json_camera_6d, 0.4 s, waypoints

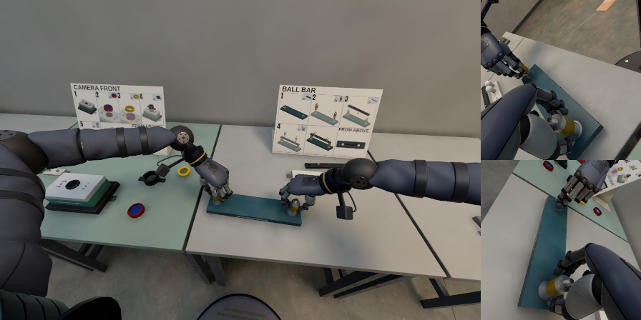R 174 146 552, 0 70 72, -91 -30 30, 32, tips 15 23 124, 24 70 126, 6 70 125, -10 41 65, -21 39 59. L -83 119 580, 0 71 71, -89 -32 32, 33, tips 15 -23 124, 24 -71 126, 6 -71 125, -10 -40 65, -22 -39 59. Camera 558, 0 -70 -71
{"right": {"position": [0.174, 0.146, 0.552], "rotation": [-0.425, 0.649, -0.632, -0.905, -0.303, 0.298], "gripper": 0.032, "thumb": [0.015, 0.023, 0.124], "index": [0.024, 0.070, 0.126], "middle": [0.006, 0.070, 0.125], "ring": [-0.010, 0.041, 0.065], "little": [-0.021, 0.039, 0.059]}, "left": {"position": [-0.083, 0.119, 0.580], "rotation": [-0.448, 0.633, -0.632, -0.894, -0.318, 0.315], "gripper": 0.033, "thumb": [0.015, -0.023, 0.124], "index": [0.024, -0.071, 0.126], "middle": [0.006, -0.071, 0.125], "ring": [-0.010, -0.040, 0.065], "little": [-0.022, -0.039, 0.059]}}

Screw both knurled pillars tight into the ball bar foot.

{"right": {"position": [0.175, 0.146, 0.552], "rotation": [0.061, 0.714, -0.697, -0.998, 0.043, -0.043], "gripper": 0.033, "thumb": [0.015, 0.022, 0.125], "index": [0.024, 0.070, 0.126], "middle": [0.006, 0.070, 0.125], "ring": [-0.010, 0.040, 0.066], "little": [-0.021, 0.039, 0.059]}, "left": {"position": [-0.083, 0.119, 0.581], "rotation": [0.028, 0.713, -0.701, -1.000, 0.017, -0.023], "gripper": 0.033, "thumb": [0.015, -0.023, 0.125], "index": [0.024, -0.071, 0.126], "middle": [0.006, -0.071, 0.125], "ring": [-0.010, -0.040, 0.065], "little": [-0.022, -0.039, 0.059]}}
